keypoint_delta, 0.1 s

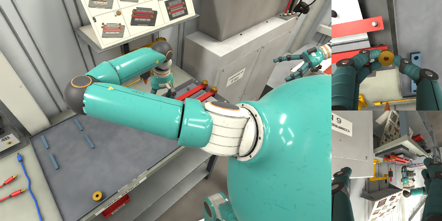R 526 532 728, -83 56 2, -2 0 -100, 126, tips 0 -75 146, 12 74 147, -12 74 147. L -13 588 581, 0 100 0, -89 0 -45, 20, tips 0 20 145, 12 -19 147, -12 -16 146. Base. Camera 683, 0 74 67, 100 0 0

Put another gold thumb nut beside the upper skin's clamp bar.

R500500500500501500500500500t500500500i500500500m500500500 L507501505514500507487500494t500484494i500516494m500509497
